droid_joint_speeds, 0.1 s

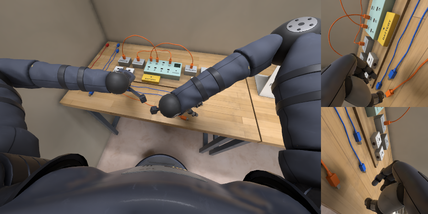R joints 101 11 -117 127 69 -113 110, 379 -137 851, -10 -63 -77, 99 -14 -1, 17, tips 15 25 125, 15 70 125, 6 43 74, -10 40 66, -22 39 60. L joints 89 49 -106 131 31 -90 60, 487 219 855, 18 51 -84, -95 31 -2, 17, tips 15 -24 124, 15 -69 125, 6 -44 74, -10 -40 66, -22 -39 60. Torso joints 601. Base. Camera 117 4 1297, 51 4 -86, 8 -100 0

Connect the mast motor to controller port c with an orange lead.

[-0.16, -0.57, -0.06, -0.54, 0.18, -0.09, -0.06, 0.83, 0.000, 0.000, 0.000, 0.000, 0.000, 0.000, 0.000, 0.000, 0.000, 0.000, 0.000, 0.000, 0.000, 0.000, 0.000, -0.03, 0.19, -0.32, -0.18, -0.51, 0.19, -0.34, 0.82, 0.000, 0.000, 0.000, 0.000, 0.000, 0.000, 0.000, 0.000, 0.000, 0.000, 0.000, 0.000, 0.000, 0.000, 0.000, -0.027, 0.000, 0.000, 0.00]
